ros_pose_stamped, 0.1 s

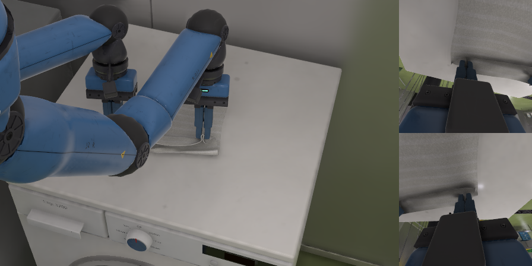R 574 -309 899, -25 -6 -97, 22 -97 0, 6. L 533 -127 895, -25 -6 -97, 22 -97 0, 6. Camera -246 -562 1820, 65 21 -73, 31 -95 1
right_pose: {position: {x: 0.5743, y: -0.3089, z: 0.8986}, orientation: {x: 0.985, y: 0.112, z: -0.127, w: 0.014}}
right_gripper: {position: 0.0061}
left_pose: {position: {x: 0.5332, y: -0.1271, z: 0.8951}, orientation: {x: 0.985, y: 0.112, z: -0.128, w: 0.016}}
left_gripper: {position: 0.0062}

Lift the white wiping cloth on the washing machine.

right_pose: {position: {x: 0.5670, y: -0.3105, z: 0.9066}, orientation: {x: 0.989, y: 0.113, z: -0.094, w: 0.010}}
right_gripper: {position: 0.0051}
left_pose: {position: {x: 0.5277, y: -0.1287, z: 0.9020}, orientation: {x: 0.985, y: 0.112, z: -0.132, w: 0.016}}
left_gripper: {position: 0.0048}
